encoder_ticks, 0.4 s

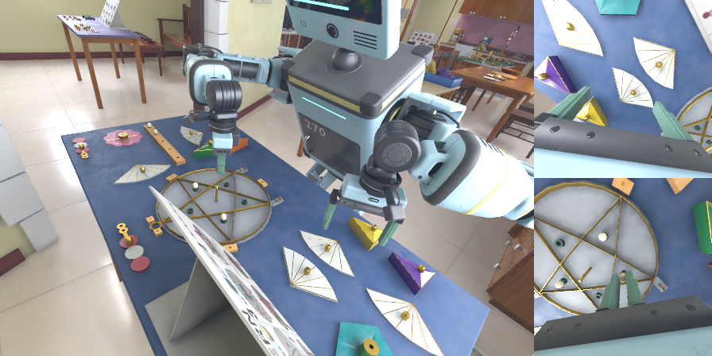R joints 126 26 -90 105 -86 91 -71, 476 -75 71, 0 -1 -100, -50 -87 0, 13. L joints 129 72 -85 132 -80 98 -84, 381 308 107, 0 0 -100, 57 -82 0, 110. Torso joints 338. Base. Camera 811 449 495, -58 -57 -58, -76 63 14
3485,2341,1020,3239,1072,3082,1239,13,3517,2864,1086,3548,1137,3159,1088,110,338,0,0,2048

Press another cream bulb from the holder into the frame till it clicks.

3490,2184,1019,3155,1074,3073,1311,0,3525,2863,1091,3547,1145,3165,1090,110,333,0,0,2048
